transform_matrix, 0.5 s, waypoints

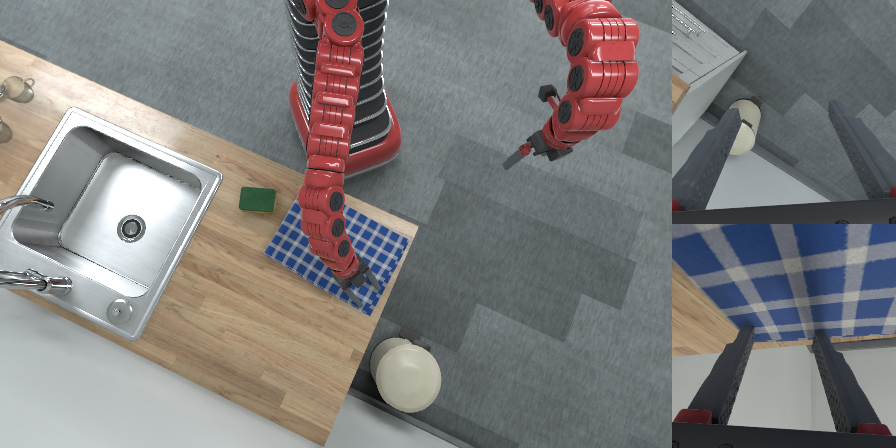R 815 -255 21, 57 23 -79, -37 93 0, 53. L 655 169 240, 0 0 -100, 0 100 0, 80. Camera 803 -337 1138, -17 6 -98, 35 94 0
right matrix: -0.736 -0.370 0.567 0.815 -0.292 0.929 0.227 -0.255 -0.611 0.002 -0.792 0.021; gripper: 0.053
left matrix: -1.000 0.000 -0.002 0.655 0.000 1.000 0.000 0.169 0.002 0.000 -1.000 0.240; gripper: 0.080

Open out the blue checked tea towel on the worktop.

right matrix: -0.736 -0.371 0.567 0.814 -0.292 0.929 0.229 -0.255 -0.611 0.003 -0.792 0.020
left matrix: -1.000 0.000 -0.001 0.655 0.000 1.000 0.000 0.169 0.001 0.000 -1.000 0.240
